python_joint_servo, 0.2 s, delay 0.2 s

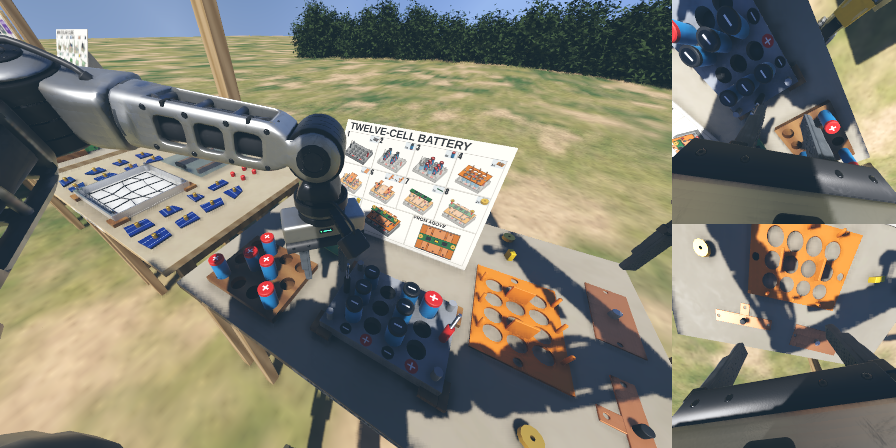R joints 128 79 -121 107 -82 94 -71, 380 -401 182, 0 0 -100, 99 12 0, 110. L joints 108 33 -103 118 101 -80 109, 358 85 151, 1 -1 -100, -44 90 -1, 50. Torso joints 428. Base. Head 12 41. Camera 123 17 459, 74 16 -65, 21 -98 0
right.servo_j([2.229, 1.381, -2.109, 1.870, -1.426, 1.640, -1.233])
right.gripper.move(0.110)
left.servo_j([1.876, 0.571, -1.802, 2.058, 1.767, -1.388, 1.901])
left.gripper.move(0.050)
torso.move(0.428)
base.move(0.000, 0.000, 0.000)
head.move(0.207, 0.712)

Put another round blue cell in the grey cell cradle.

right.servo_j([2.228, 1.379, -2.109, 1.869, -1.426, 1.640, -1.233])
left.servo_j([1.919, 0.921, -1.870, 2.206, 1.735, -1.433, 1.710])
